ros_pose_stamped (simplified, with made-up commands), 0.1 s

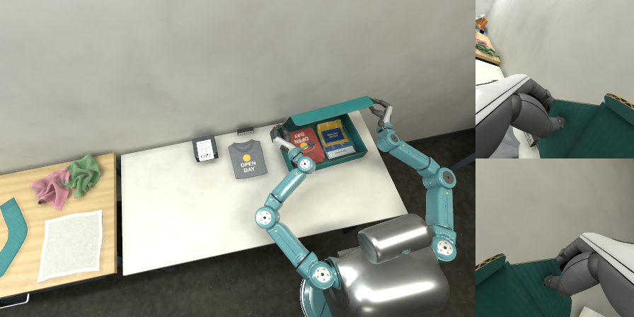R 826 -219 253, 91 36 -20, 39 -91 12, 1, tips 15 39 123, 20 54 124, 4 58 126. L 794 231 252, 95 -22 -20, -25 -96 -12, 1, tips 15 -40 123, 21 -54 124, 5 -58 126. Base. Camera 170 503 1344, 43 -4 -90, -20 -98 -5
right_pose: {position: {x: 0.8264, y: -0.2185, z: 0.2531}, orientation: {x: -0.751, y: -0.192, z: -0.626, w: 0.082}}
right_gripper: {position: 0.0014}
right_thumb: {thumb_x: 0.0145, thumb_y: 0.0395, thumb_z: 0.1233}
right_index: {index_x: 0.0201, index_y: 0.0536, index_z: 0.1237}
right_middle: {middle_x: 0.0042, middle_y: 0.0582, middle_z: 0.1258}
left_pose: {position: {x: 0.7938, y: 0.2307, z: 0.2517}, orientation: {x: 0.764, y: -0.135, z: 0.630, w: 0.034}}
left_gripper: {position: 0.0011}
left_thumb: {thumb_x: 0.0150, thumb_y: -0.0400, thumb_z: 0.1229}
left_index: {index_x: 0.0209, index_y: -0.0536, index_z: 0.1236}
left_middle: {middle_x: 0.0050, middle_y: -0.0584, middle_z: 0.1257}
base: {forward: 0.0000, left: 0.0000, turn_left: 0.000}

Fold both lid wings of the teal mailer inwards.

right_pose: {position: {x: 0.8206, y: -0.2139, z: 0.2500}, orientation: {x: -0.759, y: -0.167, z: -0.625, w: 0.071}}
right_gripper: {position: 0.0000}
right_thumb: {thumb_x: 0.0181, thumb_y: 0.0541, thumb_z: 0.1181}
right_index: {index_x: 0.0198, index_y: 0.0454, index_z: 0.1205}
right_middle: {middle_x: 0.0046, middle_y: 0.0482, middle_z: 0.1207}
left_pose: {position: {x: 0.7886, y: 0.2241, z: 0.2487}, orientation: {x: 0.769, y: -0.110, z: 0.630, w: 0.025}}
left_gripper: {position: 0.0000}
left_thumb: {thumb_x: 0.0175, thumb_y: -0.0540, thumb_z: 0.1175}
left_index: {index_x: 0.0203, index_y: -0.0462, index_z: 0.1206}
left_middle: {middle_x: 0.0050, middle_y: -0.0474, middle_z: 0.1205}
base: {forward: 0.0000, left: 0.0002, turn_left: 0.000}
